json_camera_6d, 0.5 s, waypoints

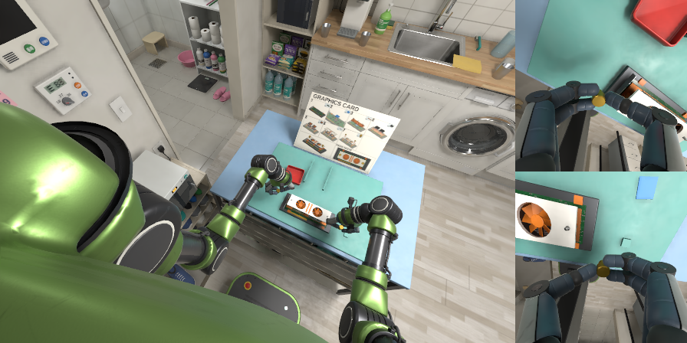R 335 230 870, 0 53 85, 98 17 -10, 8, tips 0 -13 129, 12 11 130, -12 13 131. L 94 91 960, 0 53 85, 100 -3 2, 8, tips 0 13 130, 12 -11 130, -12 -14 131. Base. Camera 956, 0 -53 -85
{"right": {"position": [0.335, 0.230, 0.870], "rotation": [0.197, -0.831, 0.520, 0.980, 0.168, -0.103], "gripper": 0.008, "thumb": [0.000, -0.013, 0.129], "index": [0.012, 0.011, 0.130], "middle": [-0.012, 0.013, 0.131]}, "left": {"position": [0.094, 0.091, 0.960], "rotation": [-0.035, -0.849, 0.527, 0.999, -0.028, 0.021], "gripper": 0.008, "thumb": [0.000, 0.013, 0.130], "index": [0.012, -0.011, 0.130], "middle": [-0.012, -0.014, 0.131]}, "base": [0.000, 0.000, 0.000]}

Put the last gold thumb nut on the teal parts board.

{"right": {"position": [0.356, 0.259, 0.853], "rotation": [0.460, -0.753, 0.470, 0.888, 0.389, -0.246], "gripper": 0.000, "thumb": [0.000, -0.010, 0.128], "index": [0.012, 0.010, 0.129], "middle": [-0.012, 0.009, 0.129]}, "left": {"position": [0.058, 0.073, 0.969], "rotation": [0.223, -0.828, 0.514, 0.975, 0.188, -0.120], "gripper": 0.000, "thumb": [0.000, 0.009, 0.128], "index": [0.012, -0.011, 0.129], "middle": [-0.012, -0.009, 0.128]}, "base": [0.000, 0.000, 0.000]}
